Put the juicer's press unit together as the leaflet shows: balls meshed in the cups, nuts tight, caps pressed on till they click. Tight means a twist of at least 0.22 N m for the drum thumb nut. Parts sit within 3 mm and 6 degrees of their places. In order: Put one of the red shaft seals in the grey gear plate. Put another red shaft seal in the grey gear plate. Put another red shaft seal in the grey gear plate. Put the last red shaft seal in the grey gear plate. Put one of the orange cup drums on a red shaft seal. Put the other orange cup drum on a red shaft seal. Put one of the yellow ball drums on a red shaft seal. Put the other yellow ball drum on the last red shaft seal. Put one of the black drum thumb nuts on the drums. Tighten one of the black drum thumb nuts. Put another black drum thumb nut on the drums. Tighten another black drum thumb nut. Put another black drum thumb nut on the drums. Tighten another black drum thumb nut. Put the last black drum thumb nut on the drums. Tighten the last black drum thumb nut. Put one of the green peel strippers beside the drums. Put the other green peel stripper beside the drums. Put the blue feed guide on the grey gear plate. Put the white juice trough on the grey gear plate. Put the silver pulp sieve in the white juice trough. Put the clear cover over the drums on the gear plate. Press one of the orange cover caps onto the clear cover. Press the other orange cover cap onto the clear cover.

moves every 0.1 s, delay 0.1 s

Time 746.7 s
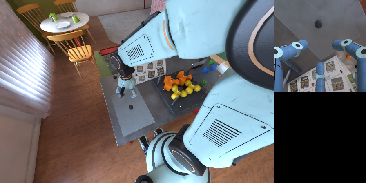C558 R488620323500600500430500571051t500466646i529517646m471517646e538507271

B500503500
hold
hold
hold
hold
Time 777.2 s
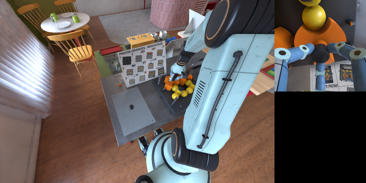C558 R572639367500600500407500537028t500479646i519511645m481512646e554520303

R500501500500541500500
R500501500500541500500
R500500500500541500500
R500501501500541500500
R501501501500541500500
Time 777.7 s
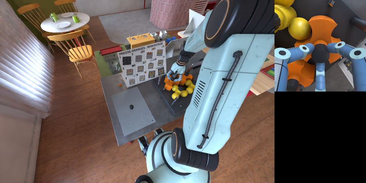C558 R572639367500600500460500591028t500479646i519511645m481512646e553520303

R501501500500541500500
R501501500500540500500
R500500500500541500500i490496496m507493496
R500501500500541500500
R501501500500541500500
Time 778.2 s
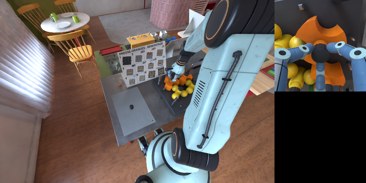C558 R572639367500600500535500593028t500479646i520511645m481511646e554521304

R501501500500541500500
R501501500501541500500
R501500500501541500500
R501501500500541500500
R501501500500541500500
